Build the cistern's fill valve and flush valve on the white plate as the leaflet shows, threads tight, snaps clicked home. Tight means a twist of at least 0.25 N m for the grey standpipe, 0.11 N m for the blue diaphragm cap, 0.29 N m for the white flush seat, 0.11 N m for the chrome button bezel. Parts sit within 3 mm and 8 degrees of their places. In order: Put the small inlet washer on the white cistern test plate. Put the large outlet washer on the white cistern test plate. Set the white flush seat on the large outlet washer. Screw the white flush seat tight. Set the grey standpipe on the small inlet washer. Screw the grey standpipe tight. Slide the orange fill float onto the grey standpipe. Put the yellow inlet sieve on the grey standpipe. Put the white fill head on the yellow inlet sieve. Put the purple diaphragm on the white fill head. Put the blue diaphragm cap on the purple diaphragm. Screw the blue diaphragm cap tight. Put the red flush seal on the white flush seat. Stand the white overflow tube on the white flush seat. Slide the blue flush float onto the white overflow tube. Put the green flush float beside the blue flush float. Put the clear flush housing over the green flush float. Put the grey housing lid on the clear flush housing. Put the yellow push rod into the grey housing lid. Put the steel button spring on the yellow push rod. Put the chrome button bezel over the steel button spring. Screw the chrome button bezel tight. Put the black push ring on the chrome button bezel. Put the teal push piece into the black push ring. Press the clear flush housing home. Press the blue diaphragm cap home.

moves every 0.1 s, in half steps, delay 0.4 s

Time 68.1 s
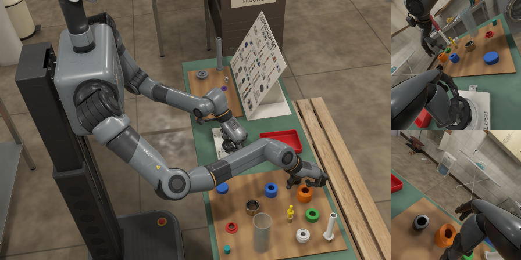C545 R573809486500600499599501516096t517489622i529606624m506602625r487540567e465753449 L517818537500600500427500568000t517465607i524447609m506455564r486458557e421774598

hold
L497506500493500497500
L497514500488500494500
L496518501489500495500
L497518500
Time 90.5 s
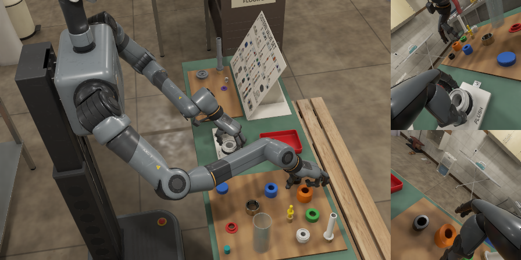C545 R573809486500600499599500516096t517487622i529606624m506607624r487540567e465754449 L512816542498600500413498549051t516488623i526421625m506421625r486457556e428765618

L500500503501598502500
L498500501501602502500
R501500502 L498500501500606503500
L498500501500610503500
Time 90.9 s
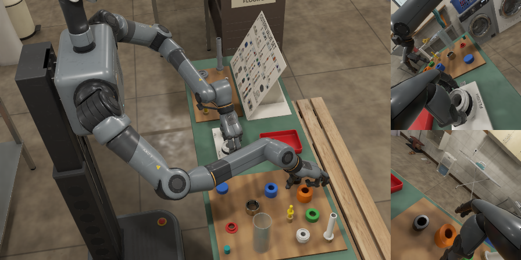C545 R573809486500600499599500516096t517487622i529606624m506607624r487540567e465754449 L512816541499600501478499598051t516488623i526421625m506421625r486457556e449742628

L498500501501610502500
L498500501503610500500
L498500501503590500500
L498500501501546502500
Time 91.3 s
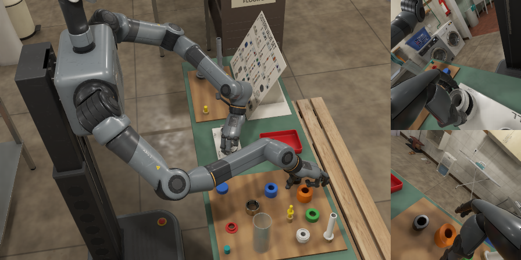C545 R573809486500600499599500516096t517487622i529606624m506607624r487540567e465754449 L511816540500600501553499585051t516488623i526421625m506421625r486457556e462738613

hold
L498500501502502499500
Lt503481498
R499498498
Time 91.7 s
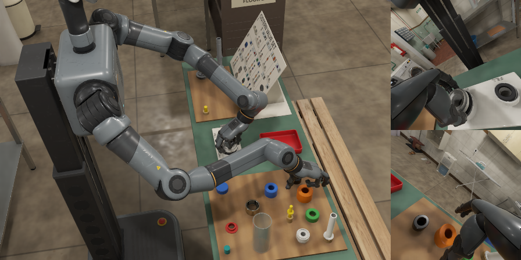C545 R573809485500600499599501516096t517487622i529606624m506607624r487540567e465754449 L510816540500600501592499539051t516488623i526421625m506421625r486457556e469736597

hold
hold
R498500501 L498500501
hold
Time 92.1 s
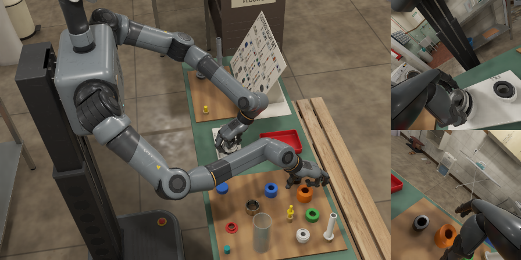C545 R573809486500600499599501516096t517487622i529606624m506607624r487540567e465754449 L510816540500600502592499538051t516489623i526421625m506421625r486457556e469736596

L500500500500498500500t501489499i500506499m500505499
L500500500500494500500t500499500i500501500m500501500
L498500501500486500500t500501500i500499500m500499500
L500500500500474500500t500501500i500498500m500498500e493500525
L500500500500452500500t501501500i500497500m500498500
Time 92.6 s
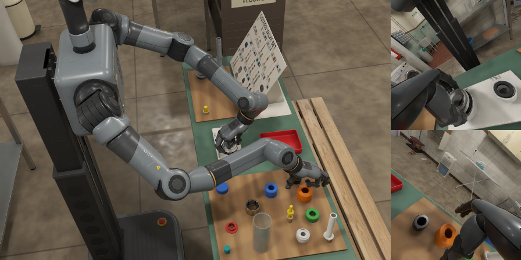C545 R573809486500600499599501516096t517487622i529606624m506607624r487540567e465754449 L510816540500600502592499538051t516489624i526422625m506421625r486457556e469736596

L500500500500422500500t501502500i500497500m500497500
L500500500500402500500t501507500i501492500m500492500r500501503e456514594
Re502496496 L500500500499394498500r500501505
L500500500500392497500t500502500m500495500r500501505
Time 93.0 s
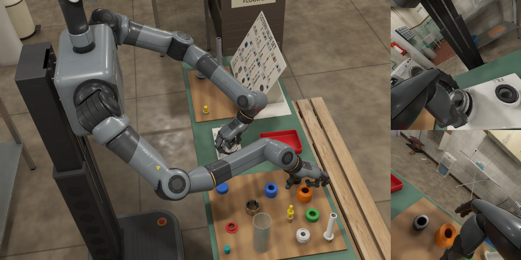C545 R573809486500600499599500516096t517487622i529606624m506607624r487540567e465754449 L510816540500600502588499548054t516491623i527420625m506420625r486457556e468736599

L500500500500394500500i500499500r500501505
L499500498499398498500r500501505e426540552
L499498498499400498500r500501504
L498498497498400497500r500501503e414574509
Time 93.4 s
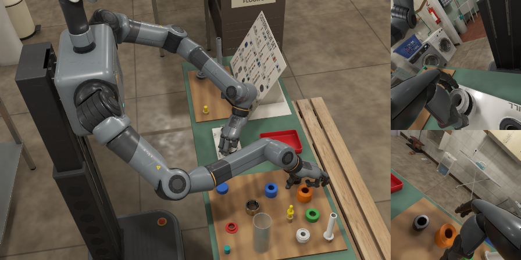C545 R573809486500600499599501516096t517487622i529606624m506607624r487540567e465753448 L511816540499600503540498592067t517496624i527413625m506413625r487458559e460739616

L499496498499398496500
L499498498500394497500
L502498499500392497500
L502500499502392496500
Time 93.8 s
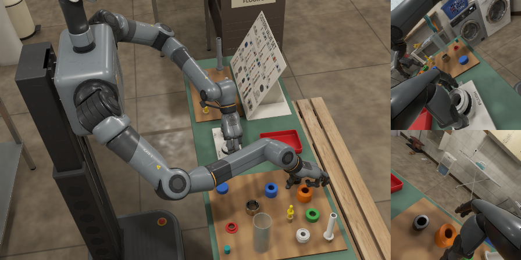C545 R573809486500600499599501516096t517487622i529606624m506607624r487540567e465753448 L512816542497600502465496594067t517496623i527412625m506412625r487459565e446745628

L500500500503392498500
L500500500503392498500
L498500501503392498500e507522402
L497500500504402499500e527504420
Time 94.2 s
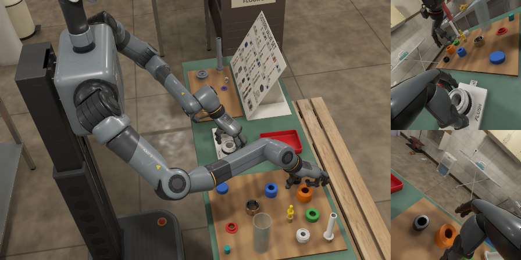C545 R573809486500600499599501516096t517487622i529606624m506607624r487540567e465753448 L512816542497600499410497543067t517495624i527412625m506412625r487460566e429763619

L500498500504440499500
hold
L498498501502496499500
hold
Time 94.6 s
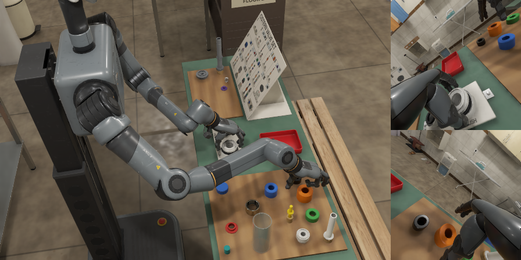C545 R573809485500600499599500516096t517487622i529606624m506607624r487540567e465753448 L510816543499600498410498457067t517495624i527412625m506412625r487460566e425773594

hold
hold
hold
hold
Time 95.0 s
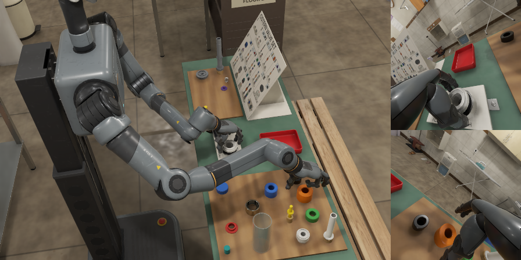C545 R573809486500600499599501516096t517487622i529606624m506607624r487540567e465753448 L510815543499600499419499442067t517495624i527412625m506412625r487460566e426773591

hold
L500500500500502500500t500495500i500504500m500505500
L502502499500504500500t500489500i499509500m500511500
L500502500500506500500t500488500i499511500m500512500
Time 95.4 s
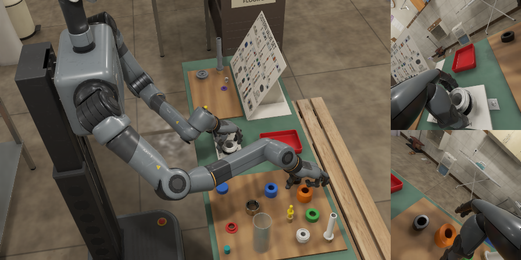C545 R573809486500600499599501516096t517487622i529606624m506607624r487540567e465753448 L510815543499600499419499442067t517495624i527412625m506412625r487460566e426773591

L501500502500506500500t500499500i500502500m500501500
L498500501500506500500t500497500m500500499r500500499
L497500500500510500500t500489499i500503499m500503498r500500497
L499500498500518500500t501482498i500507499m500507498
L502500499498526501500i499508499r500500497
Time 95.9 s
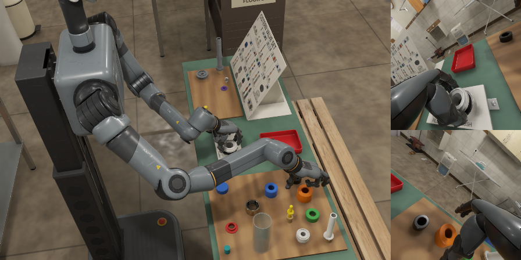C545 R573809486500600499599501516096t517487622i529606624m506607624r487540567e465753448 L510816544499600499417499444052t517488624i527418625m506420625r487460566e426773592

L503500500498542501500t501482497i499511499m500511498r500500497
L503500500500560500500r500500497e500486566
L503500500500580500500r500500497
L503500500498594501500m500509499r500500497e513460596
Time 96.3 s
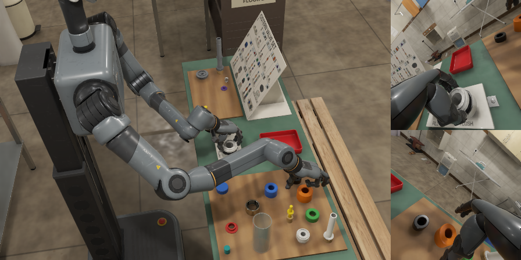C545 R573809486500600499599500516096t517487622i529606624m506607624r487540567e465753448 L510816543499600500412499453051t517486623i527418625m506419624r487460564e425773596

L500500500497600500500
L500500500497600500500r500499498
L502500499498600501500
L502500499498600501500
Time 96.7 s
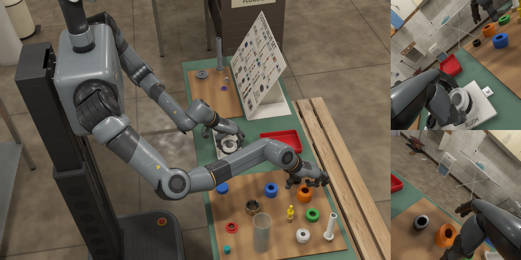C545 R573809486500600499599500516096t517487622i529606624m506607624r487540567e465753448 L511816543498600500400499491051t516487623i527419624m506421624r487460561e426770607

L502500499498594501500r500499499
L502500499498590501500
L503502500500588503500
L503502500501586502500
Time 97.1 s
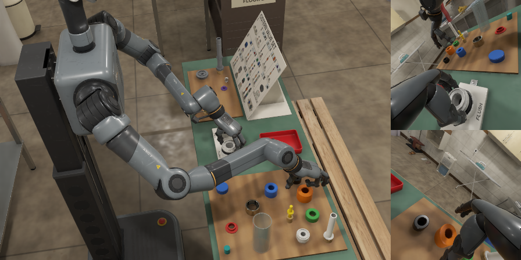C545 R573809486500600499599500516096t517487622i529606624m506607624r487540567e465753448 L512816542499600501427499568050t516487623i527419624m506421624r487459558e438752628

L502500499501590502500
R501500502 L502500499500596503500
L502500499500600503500
L499500498500600503500
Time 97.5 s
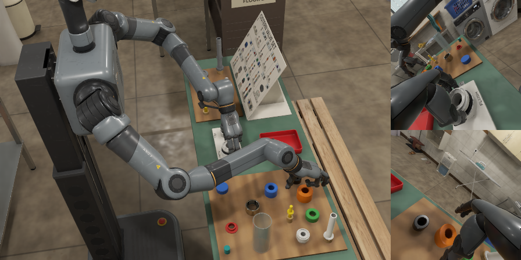C545 R573809486500600499599500516096t517487622i529606624m506607624r487540567e465753448 L512816541500600501477499597050t517487623i527419624m506421624r487458557e452738628

L499500498501600502500
R500500500 L499500498501602502500
L499500498501584502500
L499500498503544500500
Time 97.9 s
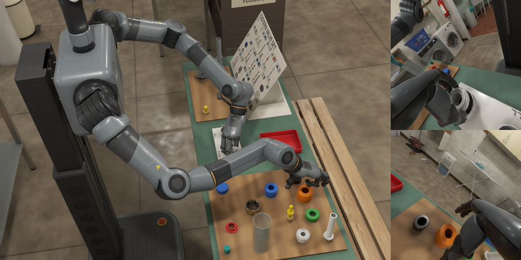C545 R573809486500600499599500516096t517487622i529606624m506607624r487540567e465753448 L512816540500600501545499589050t517487623i527419624m506421624r487458557e462736615

hold
R498500501
R499500498
hold
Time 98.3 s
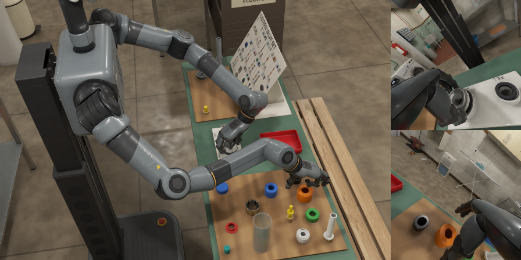C545 R573809486500600499599500516096t517487622i529606624m506607624r487540567e465753448 L510816540500600500593500537050t517487623i527419624m506421624r487458557e470734595

L499500498500502500500
hold
Lt501483498i499509499m500508498r500499499
L500500500500496500500t500492500i500504500m500504500
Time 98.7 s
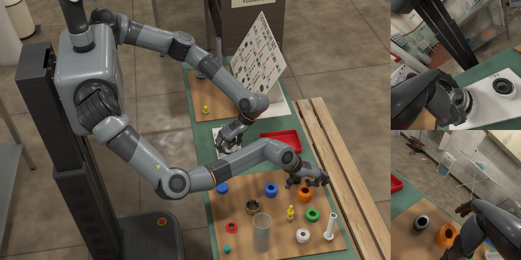C545 R573809486500600499599500516096t517487622i529606624m506607624r487540567e465753448 L510816540500600501594499535050t517487623i527419624m506421624r487458557e470734594

L499500498500492500500t500501500i500499500m500499500r500501500
L500500500500484500500r500501501e500496514
L500500500500470500500t500501500i500498500m500498500
L501500502500444500500t500501500i500497500m500497500
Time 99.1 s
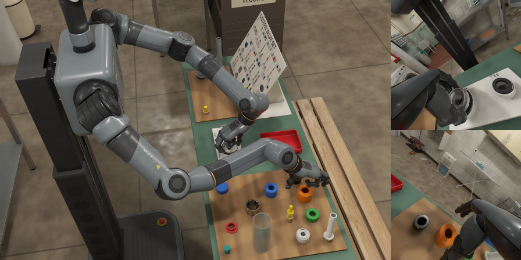C545 R573809486500600499599501516096t517487622i529606624m506607624r487540567e465753448 L510816540500600501594499535050t517487623i527419624m506421624r486457557e470734594

L501500502500414500500t501503500i500496500m500496500
R500498503 L501500504500396500500t501507500i501494500m500493500r500501504e458508603
L499498506500390500500t501507500i500496500r500501505
R500498503 L498500504500394500500t500504500i500498500r500501505
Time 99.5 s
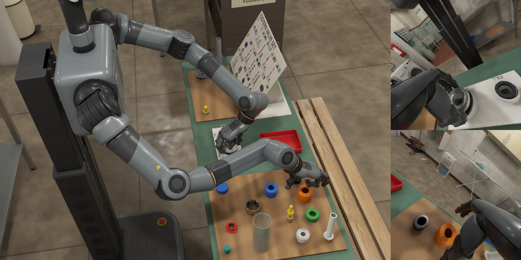C545 R573809485500600499599501516096t517487622i529606624m506607624r487540567e465753448 L511816539500600501586499551055t516489623i527417625m506419625r487458557e469735601

L498500501499400498500r500501505
L497500500499406498500t500499500r500500504e441520556
R500500497 L499498498497412500500r500500503e432546535
R499500498 L498498497498412497500r500500502
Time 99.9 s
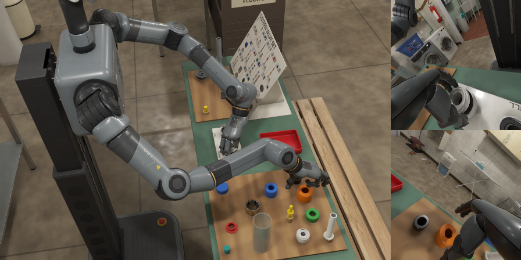C545 R573809486500600499599501516096t517487622i529606624m506607624r487540567e465753448 L512816541500600502537498593066t517495623i527412625m506413625r487459560e462736617

L499500498500406497500
L498500497500400497500
L499500498500394497500
L500500500500392497500
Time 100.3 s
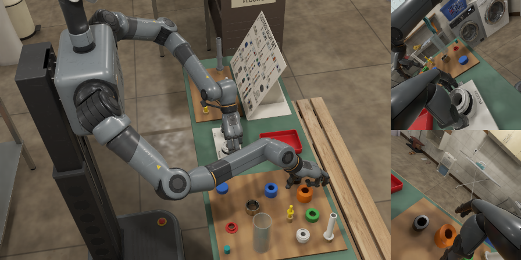C545 R573809486500600499599501516096t517487622i529606624m506607624r487540567e465753448 L513816542498600501461498592067t517495623i527411625m506412625r487460566e446744629

L500500500502390496500
L500500500503390498500e473558395
L499500498502390499500
L499500498503394500500e512520396
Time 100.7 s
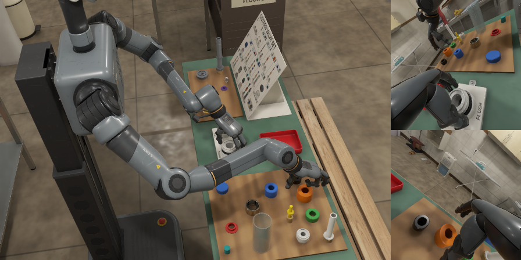C545 R573809486500600499599501516096t517487622i529606624m506607624r487540567e465753448 L512816542497600499409498541067t517495623i527411625m506412625r487460567e430763619

L499500498504426499500
L499498498504470499500
L498500501
hold
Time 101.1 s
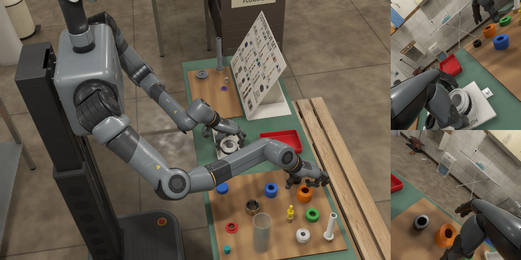C545 R573809486500600499599501516096t517487622i529606624m506607624r487540567e465753448 L511816543498600497407498463067t517495623i527411625m506412625r487460567e426772597

hold
hold
hold
hold
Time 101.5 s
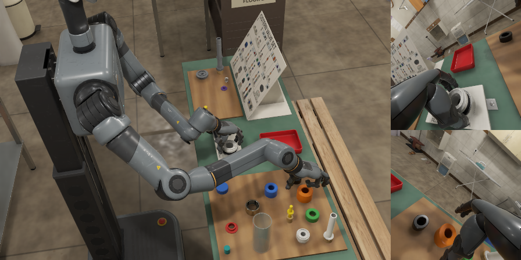C545 R573809486500600499599501516096t517487622i529606624m506607624r487540567e465753448 L510816543499600499418499442067t517495623i527411625m506412625r487460567e428772593

hold
hold
Lt500494500i499506500m500506500
L500500500500502500500t500488500i499512500m500511500
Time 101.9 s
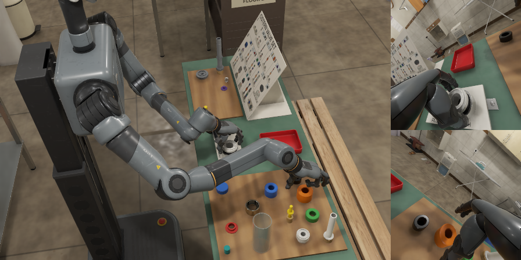C545 R573809486500600499599501516096t517487622i529606624m506607624r487540567e465753448 L510816543499600499418499443067t517495623i527411625m506412625r487460567e428772593

L500500500500504500500t500487500i499512500m500512500
L498500501500506500500t500497500i500501500m500501500
L498500501500508500500t500493500i500502500m500502499r500500498
L498500501500510500500t500486498i500505499m500505498r500500497
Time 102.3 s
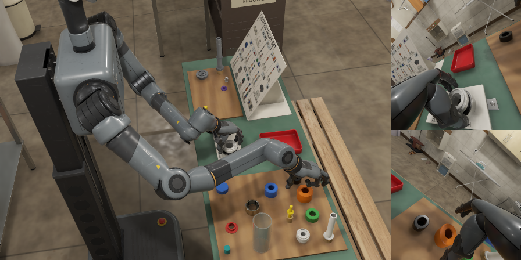C545 R573809486500600499599501516096t517487622i529606624m506607624r487540567e465753448 L510816543499600499418499443062t517493623i527414625m506414625r487460567e428772593

L500500500500516500500t500483498i499508499m500508498
L500500500500526500500t500481497i499511499m500510498r500500497
L501500502500544500500m500511498r500500497
L500500503500560500500e501484570
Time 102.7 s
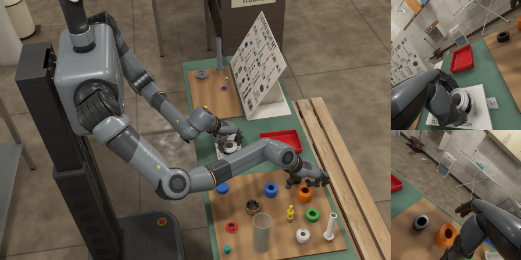C545 R573809486500600499599501516096t517487622i529606624m506607624r487540567e465753448 L510816543499600499415499447053t518488624i527418625m506418625r487460566e427772594

L500500503500578500500r500500497
L500500503498594501500
L500500503498600501500e526444592
R501500502 L500500503498600501500t501481497r500499498
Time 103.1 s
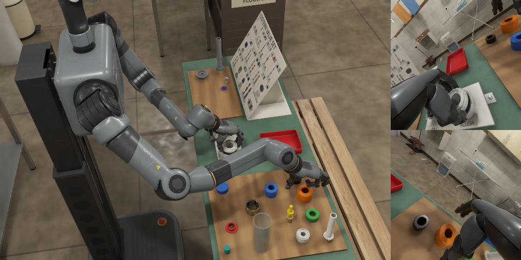C545 R573809486500600499599500516096t517487622i529606624m506607624r487540567e465753448 L511816543499600500405499470051t517487623i527420625m506419624r487460562e427770604

R500500500 L501500502498602501500
L501500502498600501500
L501500502498594501500r500499498
L501500502498586501500
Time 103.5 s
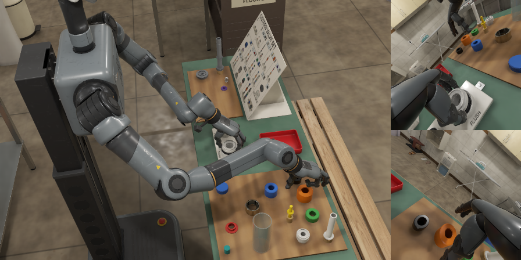C545 R573809486500600499599500516096t517487622i529606624m506607624r487540567e465753448 L511816542499600501404498528051t517487623i527420625m506419624r487460560e430763618

L502500503501584502500
L504500502501584502500
L503498500501586502500
L503498500500592503500
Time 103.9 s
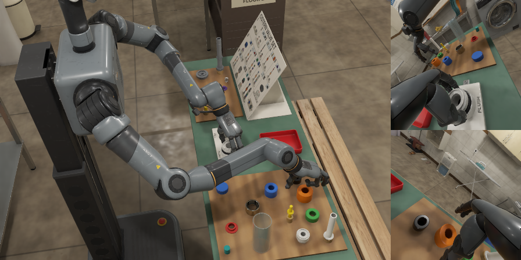C545 R573809486500600499599500516096t517487622i529606624m506607624r487540567e465753448 L512816542499600501454498589050t517487623i527420625m506419624r487458557e448740630

L503500500500598503500
R501502502 L503500500501602502500
R500502500 L503500498501602502500
L503500498501600502500
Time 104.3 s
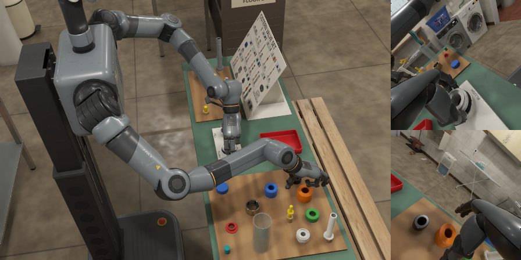C545 R573809486500600499599500516096t517487622i529606624m506607624r487540567e465753448 L511816541501600502516498599050t517487623i527420625m506420624r487458556e460733621

L502498496500588500500
L500498497502552499500
L500498497503518500500
R500498500
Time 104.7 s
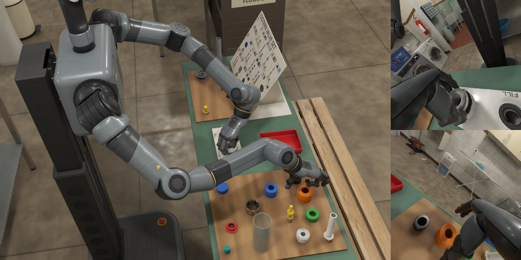C545 R573809486500600499599500516096t517487622i529606624m506607624r487540567e465753448 L511816541501600501572499569050t517487623i527420625m506420624r487458556e467734607

hold
hold
hold
hold
